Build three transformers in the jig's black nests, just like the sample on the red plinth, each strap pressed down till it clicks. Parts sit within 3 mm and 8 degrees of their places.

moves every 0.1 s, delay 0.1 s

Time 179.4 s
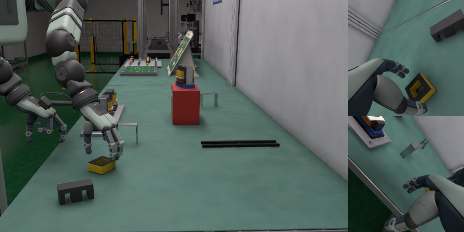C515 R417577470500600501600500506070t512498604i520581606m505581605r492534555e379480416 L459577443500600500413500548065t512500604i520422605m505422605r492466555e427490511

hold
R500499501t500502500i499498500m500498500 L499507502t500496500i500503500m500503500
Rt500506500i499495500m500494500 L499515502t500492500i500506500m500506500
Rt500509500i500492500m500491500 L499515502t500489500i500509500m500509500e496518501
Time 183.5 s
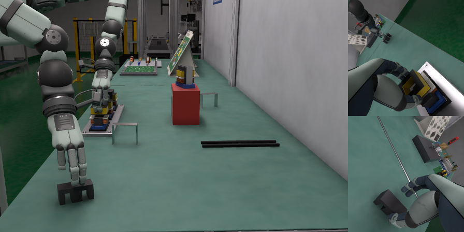C515 R454574407500600501542500409047t512510605i520570606m505570605r492534556e391482427 L442568520500600500495500600037t512485604i520436605m505435605r492465547e452467591

hold
hold
hold
hold
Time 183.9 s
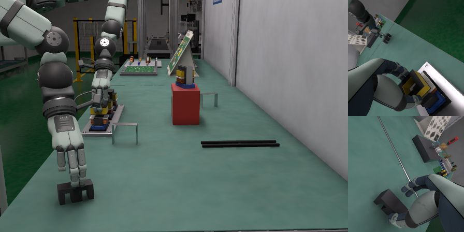C515 R454574407500600500542500409047t512510605i520570606m505570605r492534556e391483428 L442568520500600500495500600037t512485604i520436605m505435605r492465547e452467591

R498499500 L498499499
R498499499 L498499498
R498499499
hold
hold
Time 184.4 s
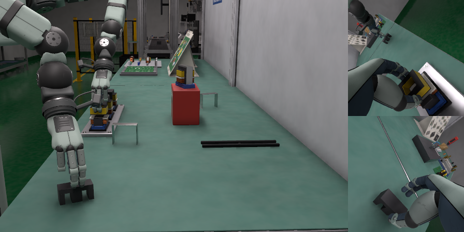C515 R454574406500600500542500409047t512510605i520570606m505570605r492534556e391483427 L442568519500600500495500600037t512485604i520436605m505435605r492465547e452467591

hold
L499501500
L499503499
L499504499
L498504500
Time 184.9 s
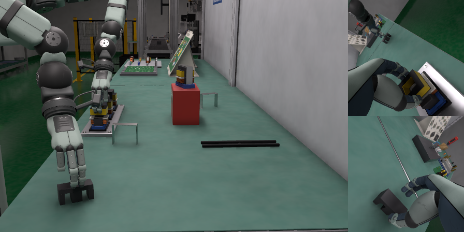C515 R454574406500600500542500409047t512510605i520570606m505570605r492534556e391483427 L442569519500600500495500600037t512485604i520436605m505435605r492465547e452468590

L499503500
L499503500
hold
hold
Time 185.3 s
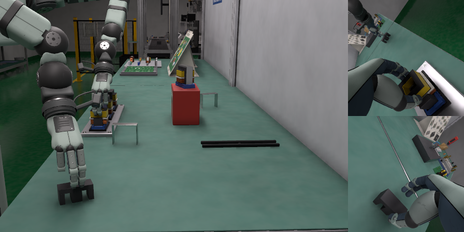C515 R454574406500600500542500409047t512510605i520570606m505570605r492534556e391483427 L442570519500600500495500600037t512485604i520436605m505435605r492465547e453469590

R499505500t500501500i500499500m500499500 Lt502481496i500509499m499509498r500499500
R499511500t500505500i500496500m500495500 L499502500t501493499i500504500m500503500
R499512500t500508500i500492500m500492500 Lt500501500i499500500m501500500r500501500
R499508500t500510500i500490500m500489500 L499501501i500499500m500499500r500501500
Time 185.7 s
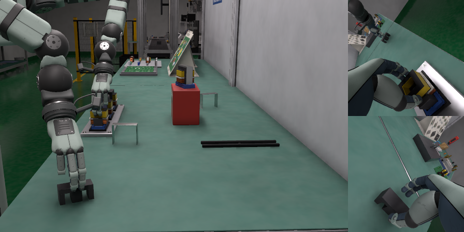C515 R454577406500600500542500409045t512511605i520569606m505568605r492534556e391484428 L442571519500600500494500600038t512486604i520435605m505435605r492464547e453469589

Rt500511500i500489500m500489500 L499500501i500499500
Rt500511500i500489500m500489500 L499498501t500501500i500499500m500499500
Rt500499500i500494500m500495500 L499495500t500502500i500497500m500497500
Rt501504499i500497499m500497499 L499492500t500507500i500493500m500493500r500500502
